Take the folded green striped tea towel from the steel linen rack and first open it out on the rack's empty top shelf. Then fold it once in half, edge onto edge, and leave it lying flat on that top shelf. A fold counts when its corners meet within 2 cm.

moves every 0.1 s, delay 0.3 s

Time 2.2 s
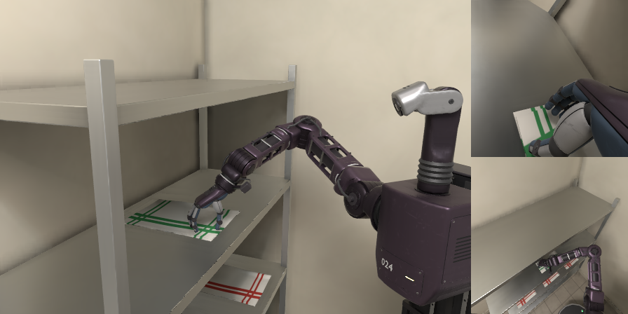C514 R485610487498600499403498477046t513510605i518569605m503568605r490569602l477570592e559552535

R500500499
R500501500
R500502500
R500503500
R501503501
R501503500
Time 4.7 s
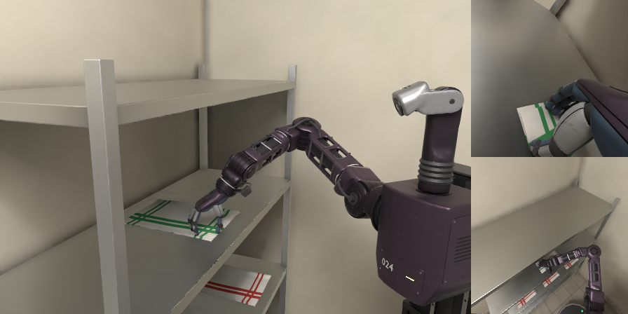C514 R485613487498600499403498477045t512511604i518569605m503568605r490569602l477570592e558553536

Rt501504500i500495500m500495500r500495500l500496500
Rt501504500i500495500m500495500r500495500l500496500
Rt501499500i500494500m500495500r500495500l500496500
Ri500494500m500495500r500494500l500495500
Ri500494500m500495500r500494500l500495500
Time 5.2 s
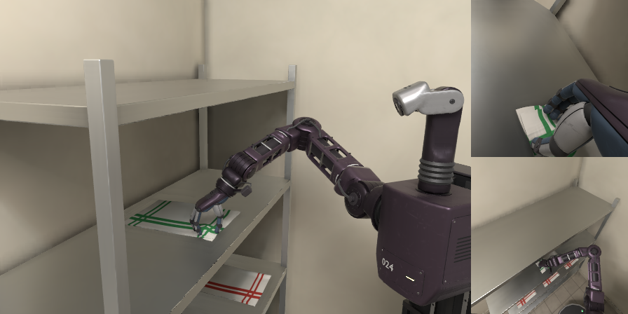C514 R485613487498600499403498477033t512514604i518561605m503560605r490560602l477563592e558553536

Ri500494500m500495500r500494500l500495500
Ri500494500m500495500r500494500l500495500
Ri500494500m500495500r500494500l500495500
Ri500494500m500495500r500494500l500495500
Ri500493500m500495500r500494500l500494500
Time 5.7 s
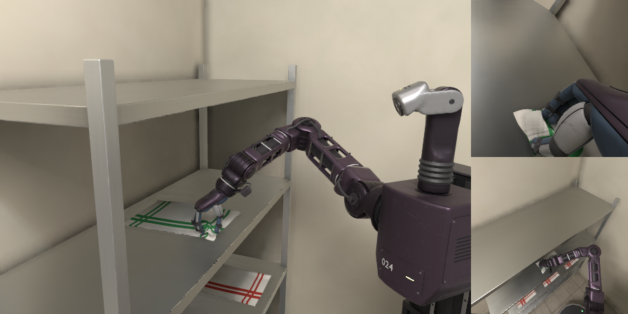C514 R485613487498600499403498477026t512514604i518552606m503552605r490551602l477556592e558553536

Ri500493499m500495500r500494500l500494500
Ri500493498m500494500r500494499l500494500
Ri500494498m500494499l500494500
Ri500497499m500495500l501494500
Rt501520497i499494498m500497498r500499500
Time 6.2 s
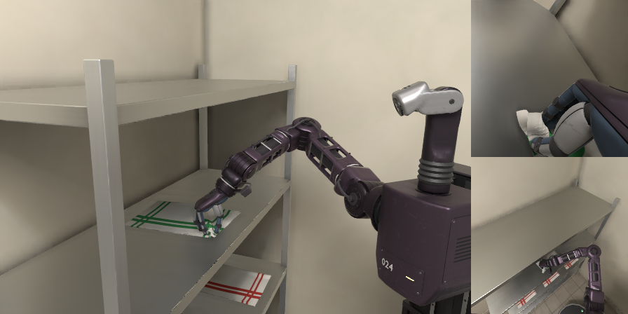C514 R485613487498600499403498477017t512514604i518542605m503544605r489542603l476547592e558553536

Rt503535489i498487493m501494495
Rt505543480i497481489m501490494
Rt505537481i497481488m501490495
Rt505537480m500489494
Rt506539479m501489494
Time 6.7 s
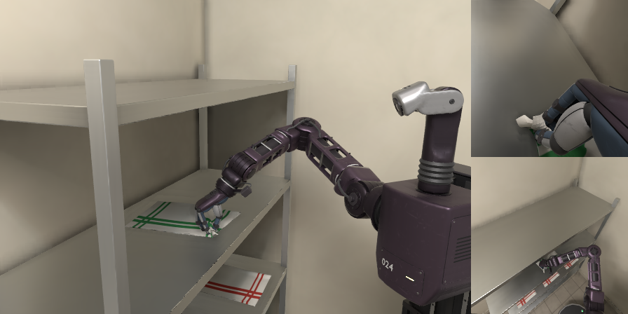C514 R485613487498600499403498477000t512524603i517537604m505538603r489539602l477540592e558554536

hold
Rt506539479
R499499499t506539478
R499497499
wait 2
R501499498
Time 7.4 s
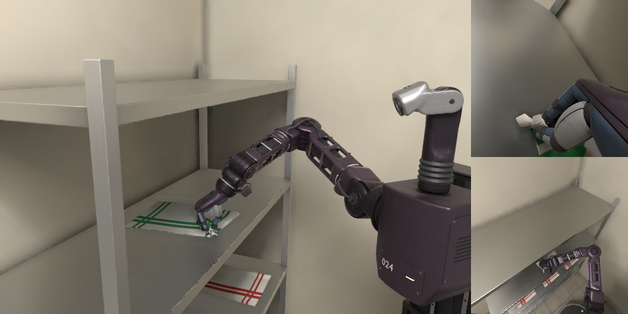C514 R485613487498600499403498477000t513526604i518538604m503538605r489538602l477540592e558553536

hold
Rt505539479l499500500
Rt504529487i499491494m500499497r499507502l497507501
Rt501505498i500514502m500517501r499518502l497518502
Rt500485501i501529502m500525501r498527500l500528500
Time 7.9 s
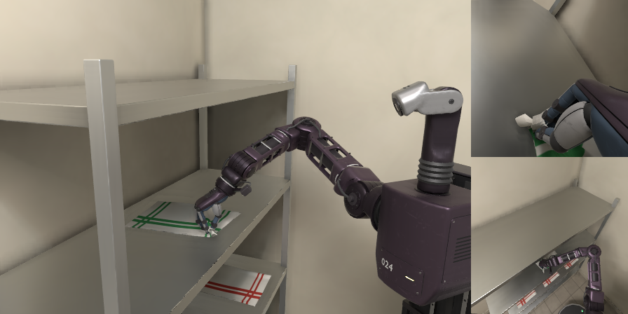C514 R485612487498600499403498477000t513526604i518538604m503538605r489538602l477540592e559553536

Rt500479501i501528500m501526500r501520500
Rr502509499
Rt500493500i500506499r502506499l502505499
Rm500502500
Ri500499500
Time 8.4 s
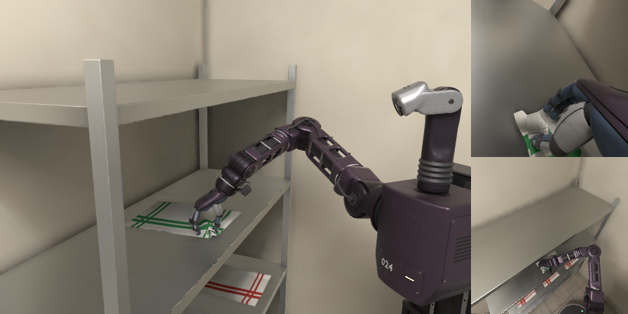C514 R485612487498600499403498477040t513513604i518566606m503565605r489565603l476568593e559553536

hold
hold
hold
R500501499
R500503499
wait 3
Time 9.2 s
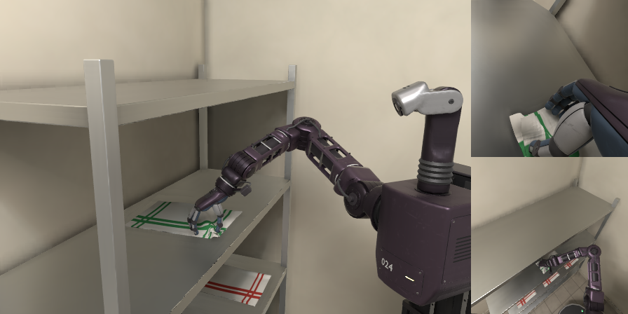C514 R485612487498600499403498477047t513510604i518569605m504569605r490569602l477571592e558553536

Rt500506500i500495500m500495500r500495500l500497500
hold
Ri500495500m500495500r500495500l500497500
Rt500504500i500495500m500495500r500495500l500497500
Rt500504500m500495500r500495500
Ri500496500m500495500r500495500l500497500
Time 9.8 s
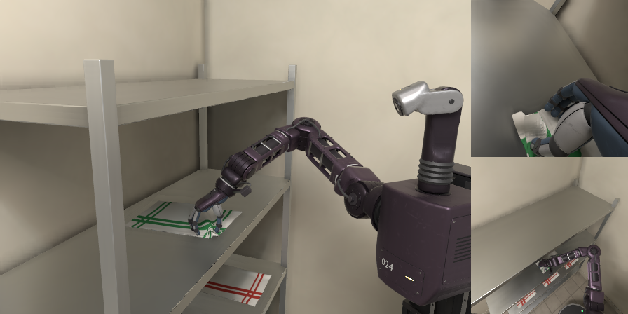C514 R485613487498600499403498477038t512514604i518565605m504565605r490565602l477568592e558554536

Rt500504500i500496500m500495500r500494500
Rt500504500i500496500m500495500r500494500l500497500
Rt500504500i500496500m500495500r500494500l500497500
Rt500504500i500496500m500495500r500494500l500497500
Rt500504500i500496500m500495500r500494500l500496500
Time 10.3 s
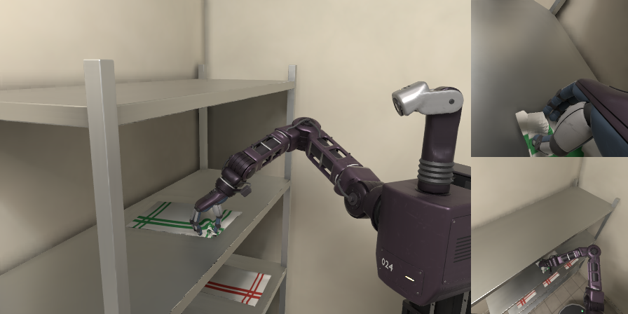C514 R485613487498600499403498477027t512518604i518558605m504557605r490557602l477564592e558553536

Rt500504500i500496500m500495500r500494500
Rt500505500i500496500m500495500r500494500l500496500
Ri500495500m500495500r500494499l500495500
Rt501505500i500495500m500495500r500494499l500494500
Rt501505500i500495500m500495500r500495500l500494499
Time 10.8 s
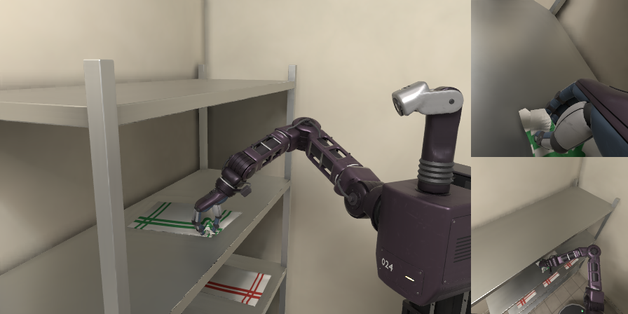C514 R485613487498600499403498477016t512523604i518552605m504550605r490547603l477558592e558553536

Rt500505500i500495500m500494500r500496500l500494499
Rt500505500i500495500m500494500l500494500
Rt500506500i500494499m500494499
Rt500507499i500494498l500495500
Rt501510497m500496498l500493500
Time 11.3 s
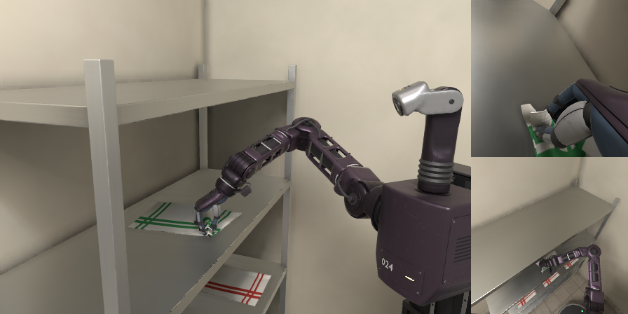C514 R485613487498600499403498477003t513528605i518545606m503543606r490539602l477549591e558553536

Rt503527489i498487494m501491495
Rt505539478i497479490m502487493
Rt506542473i495478488m502486491
Rt506543472m503485491
Rt507543473i496477487
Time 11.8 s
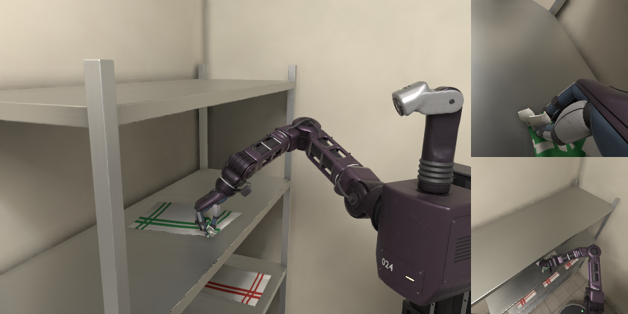C514 R485613487498600499403498477000t513530605i521541605m503541606r490539602l476541592e558553536

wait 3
R500500499
R500498499
R500498499
hold
R501499499
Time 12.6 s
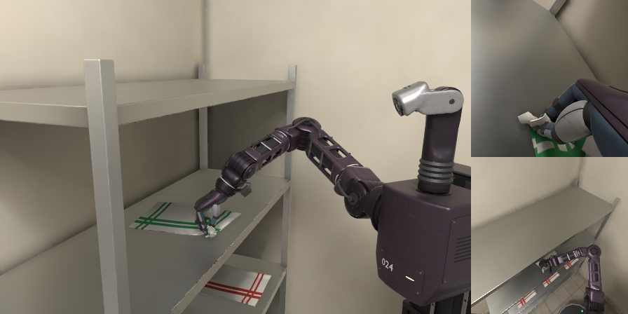C514 R485612487498600499403498477000t512531605i518542606m502542607r490538602l476540592e558553536

hold
Rt507542473m503485491
Rt505533482i498483491m502491494r499504501l499504500
Rt502512494i500501499m501505499r499513501l498513501
Rt501493500i500513500m501514499r499516501l500517501
Rt501488500i500515500m501513499r500514500l501513500
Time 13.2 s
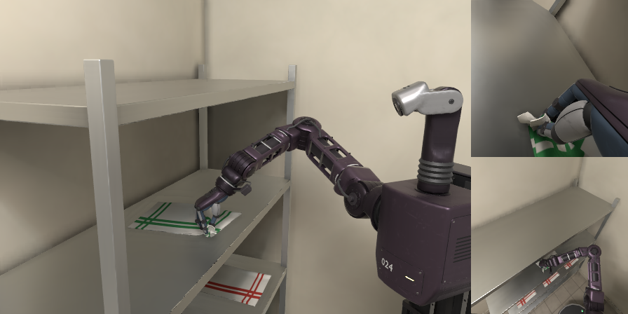C514 R485612487498600499403498477000t512531605i518542606m502542607r490538602l476540592e559553536

Rt500485501i499513499m501511499r501508499l501506499
Rt500492500i500505499m500505499r501504499l501504499
Rt500498500m500501500
Rt500501500i500499500r500501500
hold
